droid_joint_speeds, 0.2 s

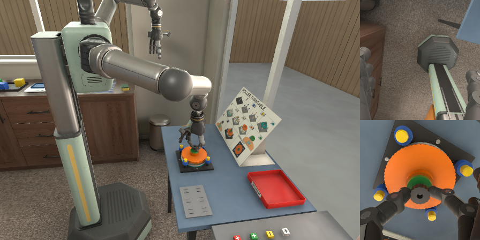R joints 84 58 -104 109 -73 -9 29, 458 -312 92, -1 0 -100, -36 93 0, 22, tips 0 -21 145, 23 78 145, 0 18 146, -23 78 145. L joints 152 47 -129 123 -79 38 -115, 420 270 415, 0 0 -100, 0 -100 0, 126, tips 0 76 145, 23 -74 147, 0 -74 147, -23 -74 147. Torso joints 803. Base. Camera 91 -1064 696, 31 82 -48, 94 -34 4

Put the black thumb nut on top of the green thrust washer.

[-0.03, 0.00, 0.05, 0.03, -0.04, -0.04, 2.08, 0.95, 0.000, 0.000, 0.000, 0.000, 0.000, 0.000, 0.000, 0.000, 0.000, 0.000, 0.000, 0.000, 0.00, 0.00, 0.00, 0.00, 0.00, 0.00, 0.00, 0.00, 0.000, 0.000, 0.000, 0.000, 0.000, 0.000, 0.000, 0.000, 0.000, 0.000, 0.000, 0.000, -0.002, 0.000, 0.000, 0.00]
